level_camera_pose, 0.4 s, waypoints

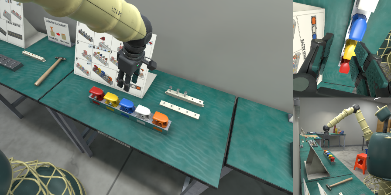R -69 461 463, -19 97 12, -52 1 -86, 42. Base. Camera 637, 1 77 64, 100 -1 0
R483615366481597512448501414042 B500500500

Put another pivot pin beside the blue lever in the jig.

R509611370455579540434501424028
